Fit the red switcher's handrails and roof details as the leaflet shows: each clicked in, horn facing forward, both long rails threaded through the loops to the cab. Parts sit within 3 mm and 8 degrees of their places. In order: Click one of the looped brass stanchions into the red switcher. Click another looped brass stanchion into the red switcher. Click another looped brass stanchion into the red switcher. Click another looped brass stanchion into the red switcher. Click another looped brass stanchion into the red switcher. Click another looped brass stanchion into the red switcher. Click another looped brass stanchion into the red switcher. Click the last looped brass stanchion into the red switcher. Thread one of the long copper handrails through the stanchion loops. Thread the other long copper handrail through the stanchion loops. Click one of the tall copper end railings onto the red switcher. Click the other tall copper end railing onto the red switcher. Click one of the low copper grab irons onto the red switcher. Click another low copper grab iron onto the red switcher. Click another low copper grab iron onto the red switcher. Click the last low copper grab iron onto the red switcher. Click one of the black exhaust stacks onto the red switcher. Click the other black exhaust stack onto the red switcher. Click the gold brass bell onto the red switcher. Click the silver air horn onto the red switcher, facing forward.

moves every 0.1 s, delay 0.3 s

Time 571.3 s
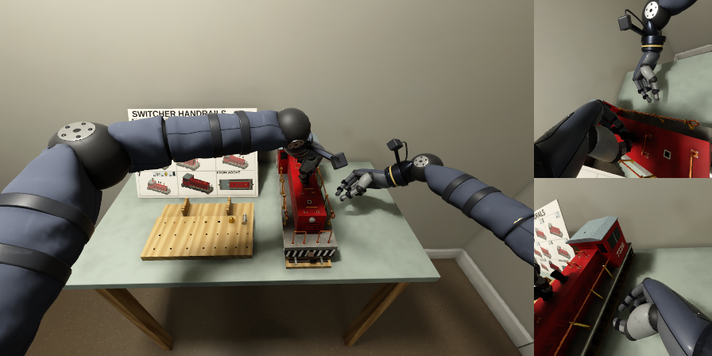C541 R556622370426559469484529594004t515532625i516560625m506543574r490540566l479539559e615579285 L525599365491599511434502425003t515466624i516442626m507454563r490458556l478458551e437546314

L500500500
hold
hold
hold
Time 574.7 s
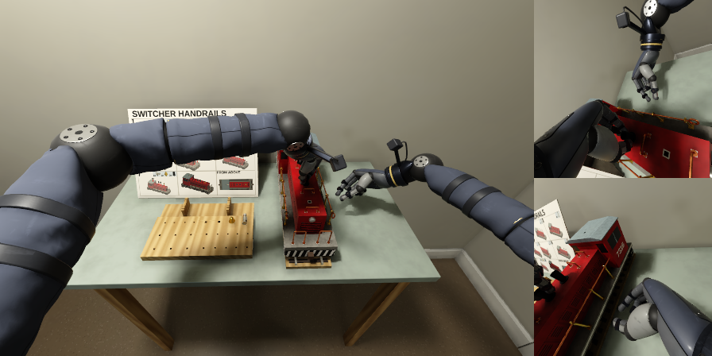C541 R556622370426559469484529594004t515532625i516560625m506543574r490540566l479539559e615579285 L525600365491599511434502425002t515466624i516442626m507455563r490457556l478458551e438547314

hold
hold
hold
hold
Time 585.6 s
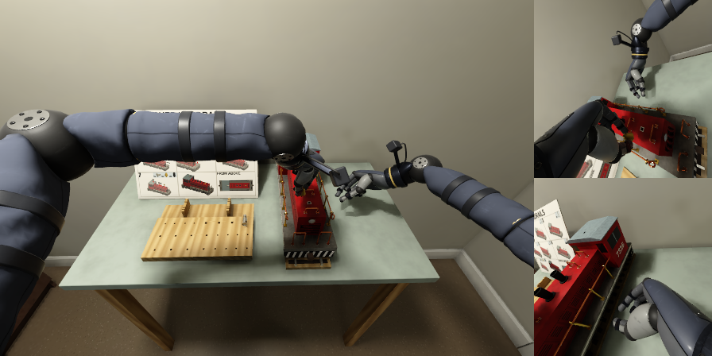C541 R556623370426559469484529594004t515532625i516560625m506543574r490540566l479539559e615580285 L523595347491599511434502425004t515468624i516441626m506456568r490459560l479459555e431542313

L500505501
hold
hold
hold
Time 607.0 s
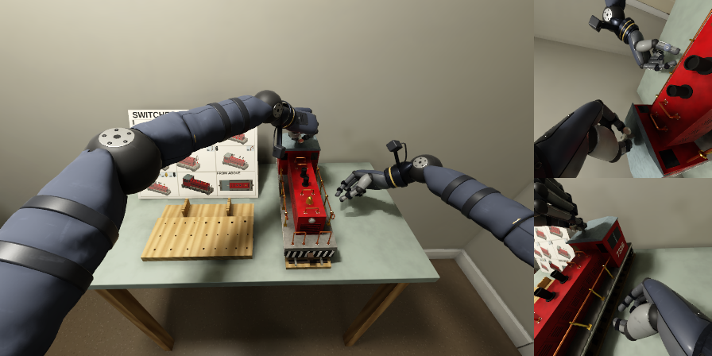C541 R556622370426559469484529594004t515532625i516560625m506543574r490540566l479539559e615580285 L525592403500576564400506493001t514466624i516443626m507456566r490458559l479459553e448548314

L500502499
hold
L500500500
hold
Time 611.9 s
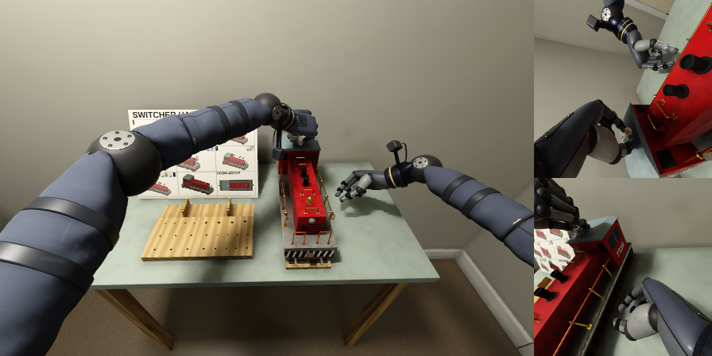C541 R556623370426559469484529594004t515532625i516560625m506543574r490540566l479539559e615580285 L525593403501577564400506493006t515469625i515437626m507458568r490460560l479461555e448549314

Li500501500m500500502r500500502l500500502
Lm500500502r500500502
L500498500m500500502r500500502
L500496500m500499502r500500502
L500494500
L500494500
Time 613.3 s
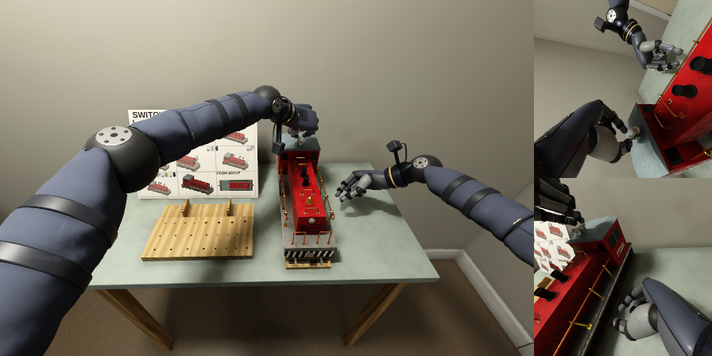C541 R556622370426559469484529594004t515532625i516560625m506543574r490540566l479539559e615580285 L525589403501577564400506493002t515466624i516440625m506457574r490460566l479461559e448548314

Lm500500502
hold
hold
L499500499t500497500i500503500
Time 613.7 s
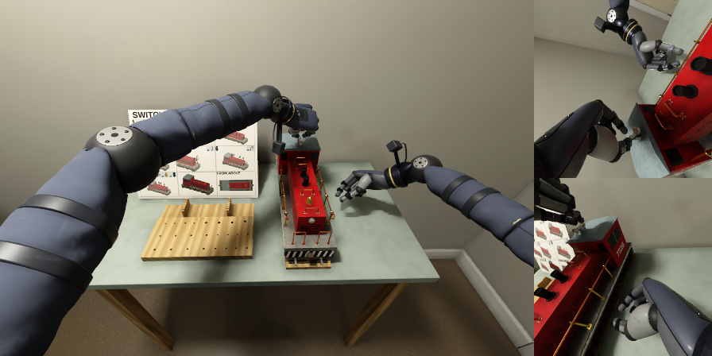C541 R556623370426559469484529594004t515532625i516560625m506543574r490540566l479539559e615580285 L525589403501577564400506493002t515466624i516440625m506457574r490460566l479461560e448548314

Lt500496500i500504500
L499499499i500504500
Lt500496500i501505500
L499501500i501505500
L499502500t500497500i501505500
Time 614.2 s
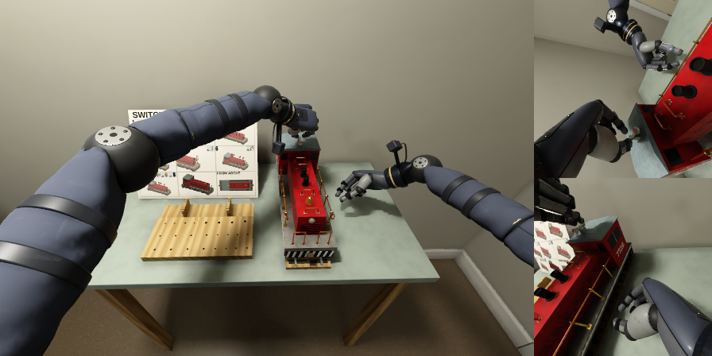C541 R556623370426559469484529594004t515532625i516560625m506543574r490540566l479539559e615580285 L525589403501577564400506493000t515463624i516443625m506457574r490460566l479461560e447548314

L500503500t500496501
L500503500t500496500i500501500
L500504500t500497498i500505498m500500499r500500499l500500499
Lt501496497i501507497m500500497r500500497l500500497
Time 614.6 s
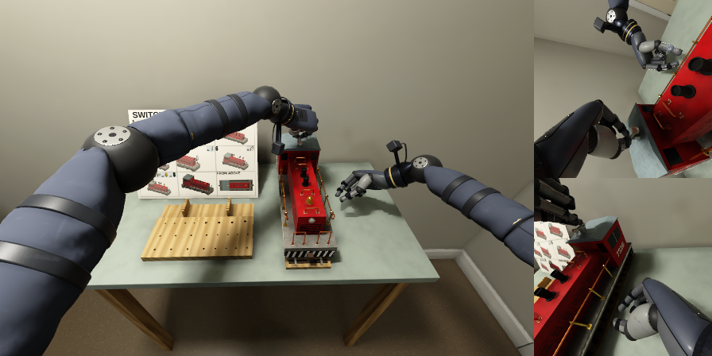C541 R556623370426559469484529594004t515532625i516560625m506543574r490540566l479539559e615580285 L525589403501577564400506493000t515460624i517447626m506457574r490460566l479461560e447548314

L500505500
Li501506498m500500497r500500497l501499497
L499505499m500500497r500500497
L499506499m500500497l501499498
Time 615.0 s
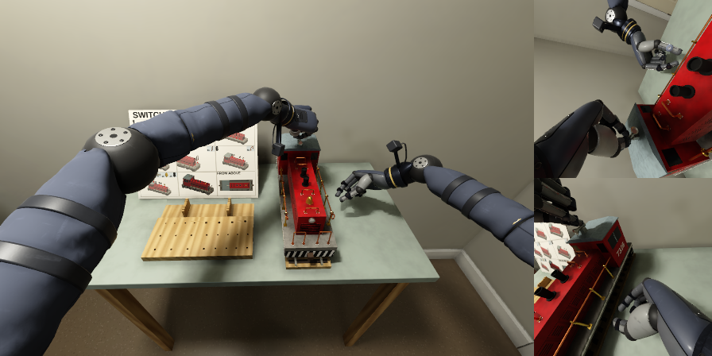C541 R556622370426559469484529594004t515532625i516560625m506543574r490540566l479539559e615580285 L525590403501576565400507493000t515460624i517448625m506456572r490460564l478461558e447548314

Lm500500497r500499498l500499498
Lm500500497r500499498
hold
L499506500
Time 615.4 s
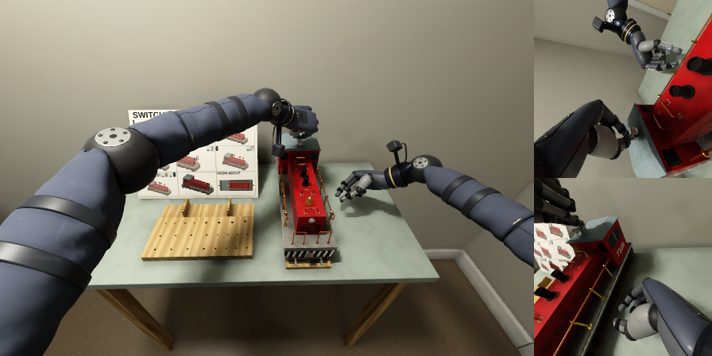C541 R556622370426559469484529594004t515532625i516560625m506543574r490540566l479539559e615580285 L525590403501576565400507493000t514460624i516448626m506456568r490459560l479459554e447548314

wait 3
L499504500
L500502500
L500500500
L499499500t501496499r500499499
L499499499t501499500i501502499m500500502r500500501l501501501
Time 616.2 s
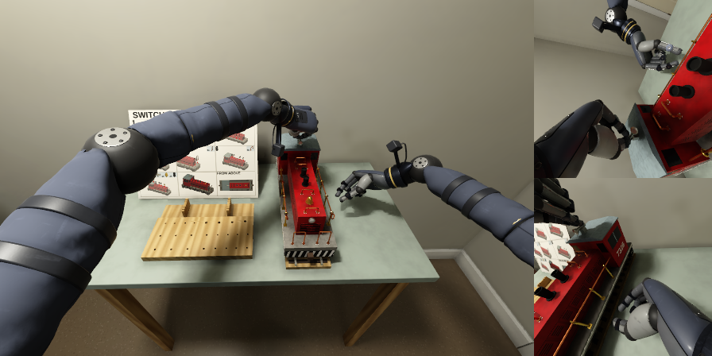C541 R556622370426559469484529594004t515532625i516560625m506543574r490540566l479539559e615580285 L525590403501576565400507493000t514460624i516448626m506456566r490459559l479459554e447548314

L499499500t500505501i499494500m500500505r500500503l500500502
Lt500509501i498490500m500500506r500500504l501502504
Li498489500m500500506r500500503
Lt500506500i499493500m500500502r500500502l500501503
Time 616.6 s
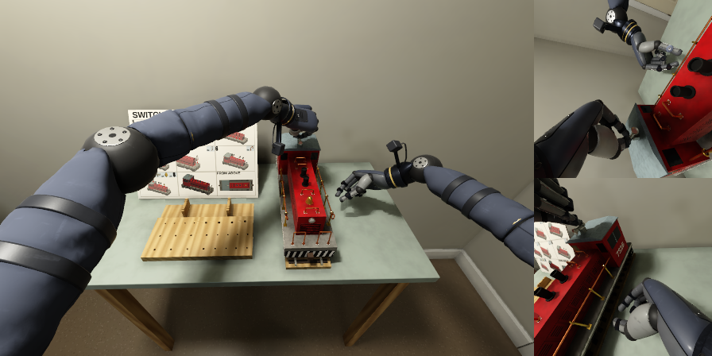C541 R556622370426559469484529594004t515532625i516560625m506543574r490540566l479539559e615580285 L525589403501577564400506493000t515461624i517447625m506457569r490459561l479460555e447548314

Lm500500502r500500502
Lt500501500r500500502
Ll500500501
Lr500501501
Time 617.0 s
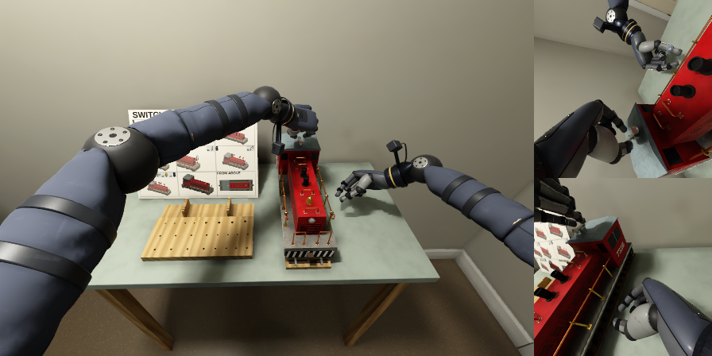C541 R556622370426559469484529594004t515532625i516560625m506543574r490540566l479539559e615580285 L525589403501577564400506493008t515470624i515437625m507456574r490459565l479461559e447548314

L501501500
L501503500
L500505500
L499507501
L499508500
L500506500e502499500
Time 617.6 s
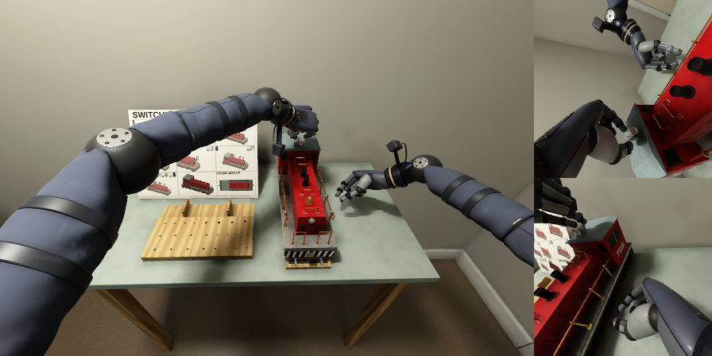C541 R556622370426559469484529594004t515532625i516560625m506543574r490540566l479539559e615580285 L525590403501577564400506493008t515470625i515437625m507456575r490460566l478461560e447549314

L500504500e502498500
L500501500
R500499500
hold
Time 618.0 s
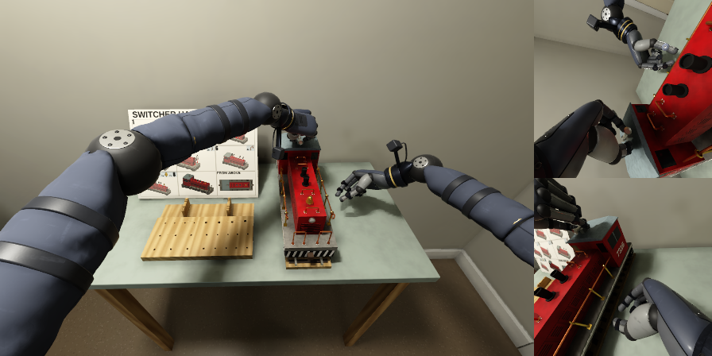C541 R556622370426559469484529594004t515532625i516560625m506543574r490540566l479539559e615579285 L525593403501577564400506493008t515470625i515437625m507456575r490460566l478461560e448549314

Lt500495500i500504500
Lt500494500
Lt500494500i500505500
Lt500499500i500505500
Li500505500
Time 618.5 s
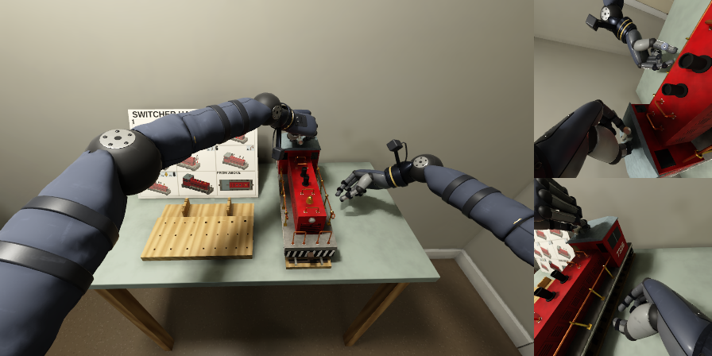C541 R556622370426559469484529594004t515532625i516560625m506543574r490540566l479539559e615579285 L525593403501577564400506493003t515466625i515439625m507456575r490460566l478461560e448549314

Lt501495499i501503499m500500499
Lt501491498i501505498m500500497r500500497l501500498
Lt501491497
Lt501491497i501506498m500500497r500500497l501500497
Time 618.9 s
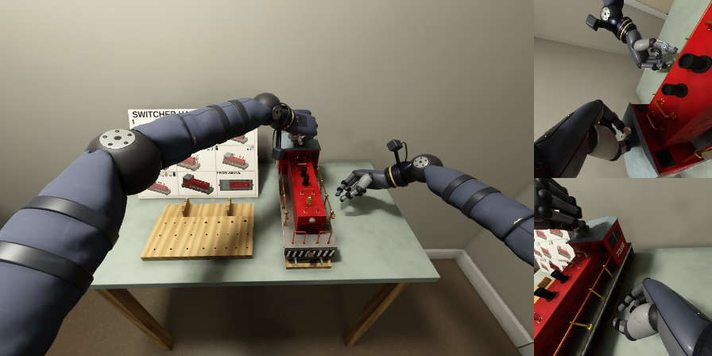C541 R556622370426559469484529594004t515532625i516560625m506543574r490540566l479539559e615579285 L525593403501577564400506493001t515466625i516442626m507456574r490460566l478461560e448549314

Li501507498m500500497r500500497
Lm500500497l500500498
hold
Lm500500497r500499498l500499498
hold
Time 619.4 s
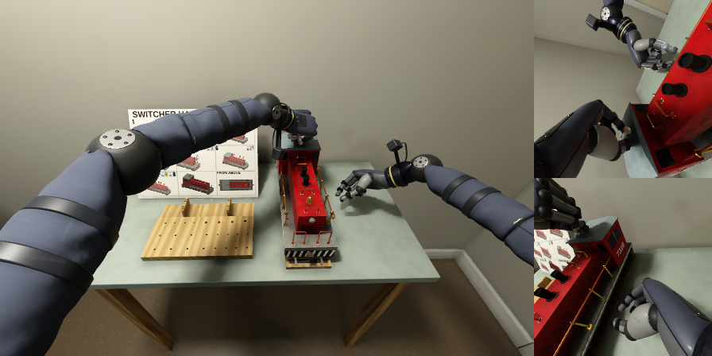C541 R556622370426559469484529594004t515532625i516560625m506543574r490540566l479539559e615579285 L525593403501577564400506493000t515464624i516442626m507456568r490460561l479461555e448549314

hold
hold
L500499499
hold
L500498500
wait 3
